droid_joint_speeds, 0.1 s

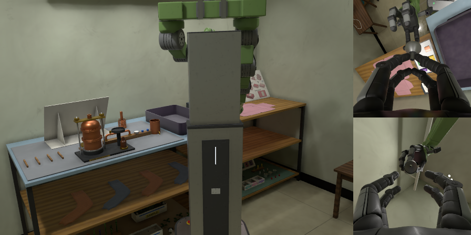R joints 4 2 30 23 -53 113 -16, 572 -165 1128, 53 23 81, -76 -30 58, 54, tips 18 -35 146, 18 35 146, -18 35 146, -18 -35 146. L joints -25 60 18 38 138 144 71, 625 -124 1189, -4 -25 -97, -13 96 -24, 6, tips 18 11 147, 18 -11 147, -18 -7 146, -18 5 146. Torso joints 833. Base. Camera -1645 190 1454, 96 0 -26, -1 -100 -4

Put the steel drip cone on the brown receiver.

[0.00, 0.01, -0.01, 0.00, 0.00, 0.00, 0.00, 0.57, 0.000, 0.000, 0.000, 0.000, 0.000, 0.000, 0.000, 0.000, 0.000, 0.000, 0.000, 0.000, 0.00, 0.01, -0.01, 0.00, 0.00, -0.01, 0.00, 1.00, 0.000, 0.000, 0.000, 0.000, 0.000, 0.000, 0.000, 0.000, 0.000, 0.000, 0.000, 0.000, 0.000, 0.000, 0.000, 0.00]
